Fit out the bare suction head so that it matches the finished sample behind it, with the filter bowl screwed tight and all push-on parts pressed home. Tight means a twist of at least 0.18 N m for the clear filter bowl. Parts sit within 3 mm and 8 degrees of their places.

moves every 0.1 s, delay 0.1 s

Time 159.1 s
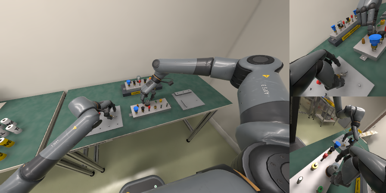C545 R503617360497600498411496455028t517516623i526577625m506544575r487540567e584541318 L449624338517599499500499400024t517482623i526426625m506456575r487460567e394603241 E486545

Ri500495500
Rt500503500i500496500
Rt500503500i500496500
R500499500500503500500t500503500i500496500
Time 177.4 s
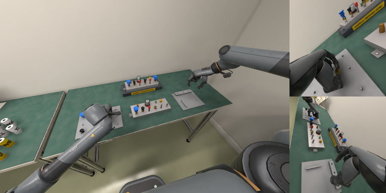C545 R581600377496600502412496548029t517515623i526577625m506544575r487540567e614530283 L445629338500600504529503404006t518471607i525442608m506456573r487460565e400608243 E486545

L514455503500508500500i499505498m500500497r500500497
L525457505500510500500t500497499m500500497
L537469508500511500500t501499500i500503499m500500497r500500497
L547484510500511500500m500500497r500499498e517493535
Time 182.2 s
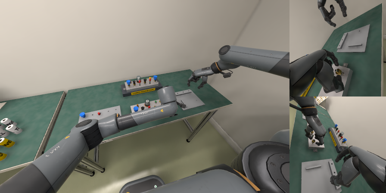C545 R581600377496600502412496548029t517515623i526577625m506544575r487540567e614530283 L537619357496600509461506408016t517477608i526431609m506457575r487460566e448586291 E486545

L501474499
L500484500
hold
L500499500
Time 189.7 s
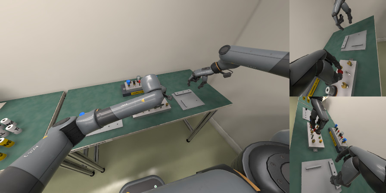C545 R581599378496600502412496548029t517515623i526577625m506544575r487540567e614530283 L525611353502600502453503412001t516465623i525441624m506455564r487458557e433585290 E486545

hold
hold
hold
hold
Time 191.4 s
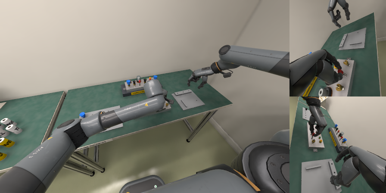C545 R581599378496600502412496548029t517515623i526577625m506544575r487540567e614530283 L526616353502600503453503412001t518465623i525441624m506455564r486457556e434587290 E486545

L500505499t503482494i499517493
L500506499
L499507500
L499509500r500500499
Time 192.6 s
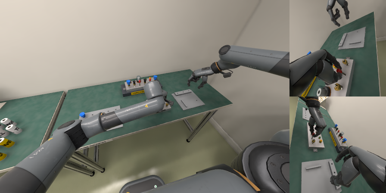C545 R581599378496600502412496548029t517515623i526577625m506544575r487540567e614530283 L526617353502600503453503412000t516464623i525442624m506455564r486457556e434588289 E486545

L500500500500498500500t503491497i499509497e499498501
L499500500500496500500t500499500i500501500
Lt500501500i500499500
L500500500500499500500t500501500i500499500
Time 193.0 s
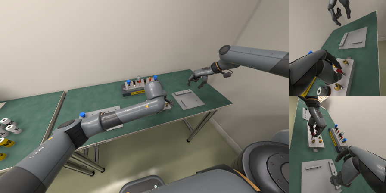C545 R581599378496600502412496548029t517515623i526577625m506544575r487540567e614530283 L526617353502600503456503410001t515465623i525440624m506455564r486457556e434587289 E486545

L500499500t500502500i500498500
L500497500t500502500i500498500
L500493500t501510500i501492500m500501504r500501503
L500489500t501509500m500500506r500502506
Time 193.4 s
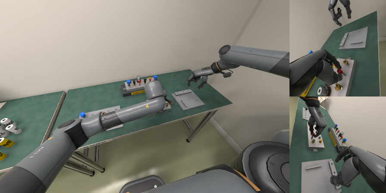C545 R581599377496600502412496548029t517515623i526577625m506544575r487540567e614530283 L526616353502600503456503410006t515468623i525437624m506455564r486458557e434587290 E486545

L500488500m500500506r500503507
L499489500m500500506r500502506
L499493500m500500505r500500505
Lm500501504
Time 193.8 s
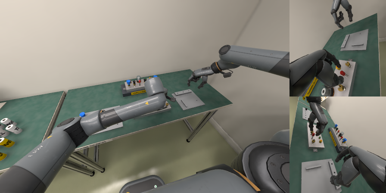C545 R581599378496600502412496548029t517515623i526577625m506544575r487540567e614530283 L526612353502600503456503410015t516475623i525432624m506456572r487460564e434585291 E486545

hold
Lr500500501
L500499500t501501500i500499500m500500501
L500494500500501500500
L500490500500503500500
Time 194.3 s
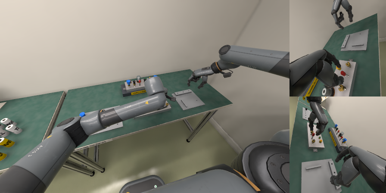C545 R581599377496600502412496548029t517515623i526577625m506544575r487540567e614530283 L526611353502600503456503410016t517476623i526431624m506457575r487460566e434585291 E486545

L500496500
L501503501
L501505500500501499500
hold
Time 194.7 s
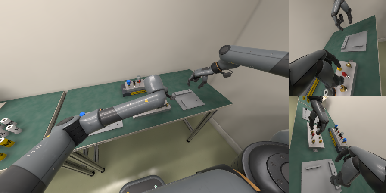C545 R581599378496600502412496548029t517515623i526577625m506544575r487540567e614530283 L526610353502600503454503411017t517477623i526431624m506456575r487460566e434585291 E486545

hold
hold
L499506500t500496500i500503500
L499513500
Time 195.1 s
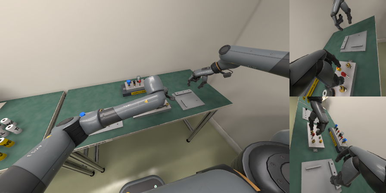C545 R581599378496600502412496548029t517515623i526577625m506544575r487540567e614530283 L526611353503600503453504412017t517477623i526431624m506456575r487460566e434585291 E486545

L500513500
L500509500t500497500i500503500
L500505499t500497500i500503500
Li500503500
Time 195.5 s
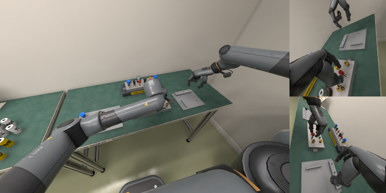C545 R581599377496600502412496548029t517515623i526577625m506544575r487540567e614530283 L526616353503600502453504412010t517472623i525434624m506456575r487460566e433587289 E486545

L500500500t500497500i500503500
Lt500497500i500503500
Li500503500
Lt500497500i500503500
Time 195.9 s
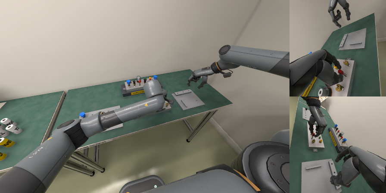C545 R581599377496600502412496548029t517515623i526577625m506544575r487540567e614530283 L526616353503600503453504412005t517469623i525438624m506456575r487460566e434587289 E486545

Lt500497500i500503500
Lt500497500i500504500
Lt500501500i500501500
L500502500t500496498i499505498m500500499r500500499
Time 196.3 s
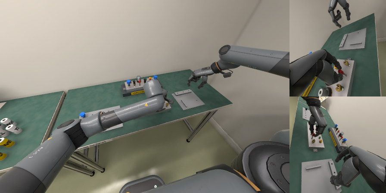C545 R581599378496600502412496548029t517515623i526577625m506544575r487540567e614530283 L526616353503600503453504412002t517467624i525440625m506456575r487460566e434587290 E486545

L500505500t501488496i499511495m500500497r500500497
L500506499t502481494i499516493
L499507499t503482494m500500497r500500497
L499508500i499515494m500500497r500500497
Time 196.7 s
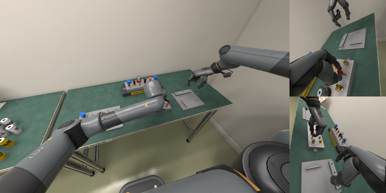C545 R581599378496600502412496548029t517515623i526577625m506544575r487540567e614530283 L526617353503600503453504412000t515465622i524443624m506456572r487460564e434588289 E486545

Lm500500497
L499503500t505485495m500500497r500500497
L499500500m500500497r500500497
L499499501500500501500
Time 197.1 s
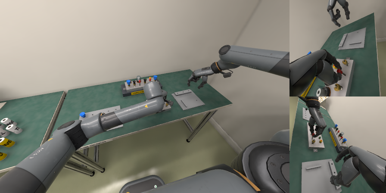C545 R581599378496600502412496548029t517515623i526577625m506544575r487540567e614530283 L526617353503600503453504412000t515464622i524442624m506456569r487460561e433588289 E486545

Lm500500497r500499497
L499499500
hold
Li499516493m500499498r500499499
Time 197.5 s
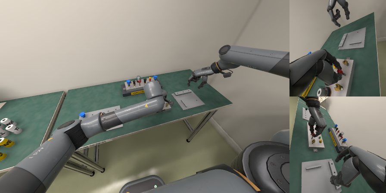C545 R581599377496600502412496548029t517515623i526577625m506544575r487540567e614530283 L526617353503600503453504412000t516465622i524442624m506456565r487459557e433588289 E486545

L499499500500499500500t503490497i499511496
L500499500500497500500t501498499i500502499m500500501
L500500500500496500500t500501500i500499500r500501501
Lt500501500i500498500m500501501
L499500500500499500500t500501500i500498500
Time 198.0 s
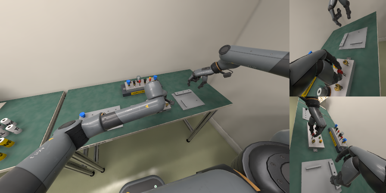C545 R581599378496600502412496548029t517515623i526577625m506544575r487540567e614530283 L526617353503600503457504410002t515466623i525441624m506456566r487459557e434588289 E486545

L499498500t500502500i500498500
L499493500500501500500t501508500i501493500m500500502r500500502
L498478500500504500500t501512501i501488501m500500506r500501505e495488506
L492467498500507500500t501511501m500500506r500501506
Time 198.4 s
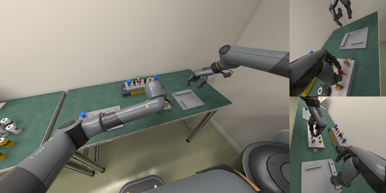C545 R581599377496600502412496548029t517515623i526577625m506544575r487540567e614530283 L526615353503600503456504410008t516471623i525436624m506456566r487459559e433586290 E486545

L478464493500510500500m500500506r500501506
L464471488500513500500m500500504r500500504
L453486484500514500500
L448500482499514500500m500500502r500499502
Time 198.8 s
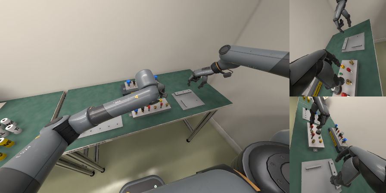C545 R581599377496600502412496548029t517515623i526577625m506544575r487540567e614530283 L515601350503600504442505419021t516479624i526427625m506457573r487460565e419583287 E486545

L446507482499514500500
L447509482499513500500r500500501
L447511481499513500500
L447511481499514500500
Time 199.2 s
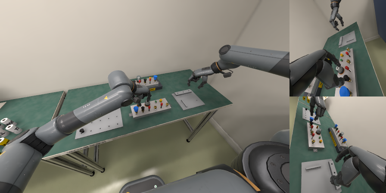C545 R581599377496600502412496548029t517515623i526577625m506544575r487540567e614530283 L492604342504600503427505431022t516480624i526427625m506457575r487460567e400586274 E486545

L447512482499514501500
L448512482499514501500
L449512483499514500500
L448511484499513500500
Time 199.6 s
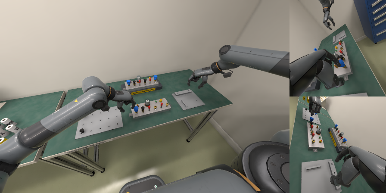C545 R581599378496600502412496548029t517515623i526577625m506544575r487540567e614530283 L470609334504600502415504448022t516480624i526427625m506457575r487460567e386583257 E486545

L448511484499513500500
L447511483499514500500
L446511483499514500500
L444511482499513500500
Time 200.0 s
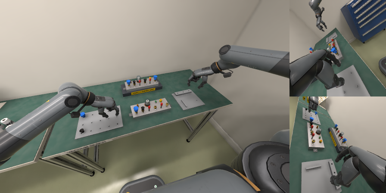C545 R581599378496600502412496548029t517515623i526577625m506544575r487540567e614530283 L448613327504600501406504466022t516480624i526427625m506457575r487460567e378578243 E486545

L445512481499513500500
L448512482499513501500e493488480
L449513483499514501500e495490485
L454514485499512500500e497494489
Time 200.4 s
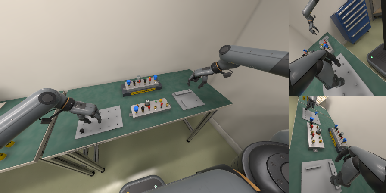C545 R581599378496600502412496548029t517515623i526577625m506544575r487540567e614530283 L425618319504600500401504485022t516480624i526427625m506457575r487460567e375574233 E486545

L464515488499508500500
L475514492499505500500
L487508496
L496503499
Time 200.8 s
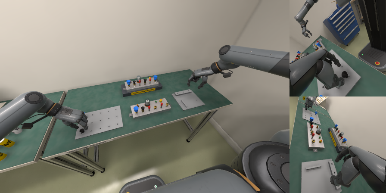C545 R581599378496600502412496548029t517515623i526577625m506544575r487540567e614530283 L412624315505600499400505496022t516480624i526427625m506457575r487460567e375574231 E486545

L500501500500500501500
hold
hold
L501504499t501496500i500505500
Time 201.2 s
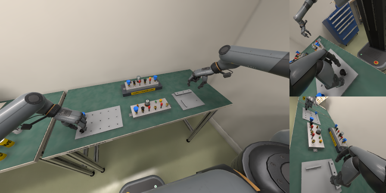C545 R581599378496600502412496548029t517515623i526577625m506544575r487540567e614530283 L411624315504600499400504496022t516480624i526427625m506457575r487460567e375574231 E486545

L502508498t501495500
L503509497t500495500i499506500
L503508497t500495500i499506500
L502506498t500496500i500506500
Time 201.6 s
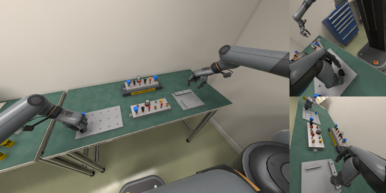C545 R581599377496600502412496548029t517515623i526577625m506544575r487540567e614530283 L412627314504600499400504496014t517475624i525433625m506457575r487460567e375575230 E486545

L501504499t500496500i499506500
L500502500t500496500i499506500
Lt500496500i499506500
Lt500495500i499506500
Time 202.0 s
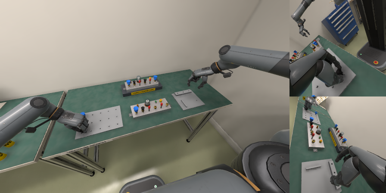C545 R581599378496600502412496548029t517515623i526577625m506544575r487540567e614530283 L413629314504600499400504496006t517471624i525440625m506457575r487460567e375575230 E486545

L500499500t500495500i499507500
L500494500t501497499i500504498
L502489501t501493498i499508496m500500498r500500498
L515485505500496500500t502490497i499510495m500500497r500500497
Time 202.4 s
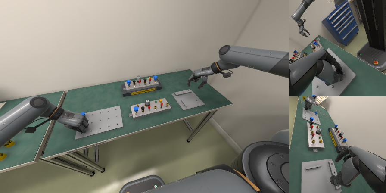C545 R581599378496600502412496548029t517515623i526577625m506544575r487540567e614530283 L413627314504600499400504496003t516469624i524443626m506457575r487460567e375574230 E486545

L530484510500492500500i499509496
L542485515500489500500t502490497i499509497m500500497r500500497
L548486517500487500500m500500497r500500497
L550487518500486500500m500500497
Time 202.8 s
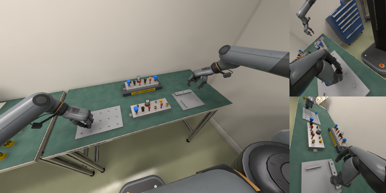C545 R581599378496600502412496548029t517515623i526577625m506544575r487540567e614530283 L427621319504600499401504483001t516468623i524444625m506457571r487460563e376576235 E486545

L550487518500485500500i499510496m500500497r500500497e506506522
L550486517501485499500e507505524
L550486516501485499500m500500497r500500497
L550487516501486500500
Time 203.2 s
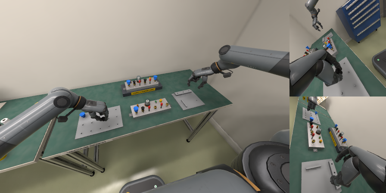C545 R581599377496600502412496548029t517515623i526577625m506544575r487540567e614530283 L448615326504600500407503463001t516468623i524444625m506457568r487460560e379578245 E486545

L551487517501485500500t503491498m500500497r500499498
L551487518501485499500
L552487518501485499500
L551487518501485500500m500499499r500499499
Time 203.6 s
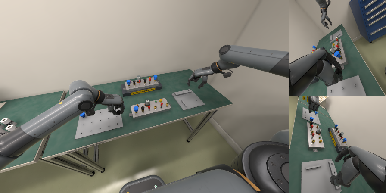C545 R581599378496600502412496548029t517515623i526577625m506544575r487540567e614530283 L469609334504600501417504444001t516468623i524444625m506456565r487459558e388583261 E486545

L549487518501485500500
L548488518501485500500
L548489517500486500500
L550491517500486500500
